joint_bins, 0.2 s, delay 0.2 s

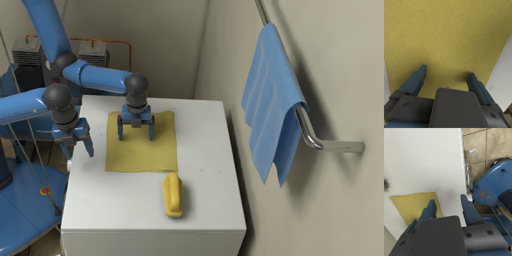R joints -30 22 98 3 -108 77, 514 49 103, 14 15 -98, -69 -69 -21, 57. L joints 9 14 95 1 -107 -53, 517 283 20, 3 -1 -100, -69 -72 -1, 94. Torso joints 704. Camera 1271 -487 1109, -41 60 -69, 75 65 12

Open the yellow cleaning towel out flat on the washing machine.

121 145 89 126 140 134 168 140 105 155 136 129 117 195 128
